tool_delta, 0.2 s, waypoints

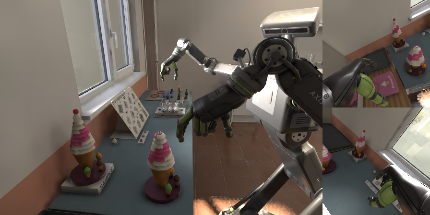R 38 234 1110, 2 98 -18, -98 -1 -18, 38, tips 16 10 124, 15 83 125, 6 43 74, -10 40 66, -22 39 60. L 100 231 418, 0 98 18, 100 0 1, 96, tips 15 12 123, 24 -105 124, 7 -106 125, -10 -40 66, -22 -40 59. Base. Camera 648, -1 35 94, 100 4 0

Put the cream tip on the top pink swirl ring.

R501499500500500500501t500500500m500500500r500500500l500500499 L499501500500500500500t500500500i500500500m500500500r500500500l500500500 B503497490
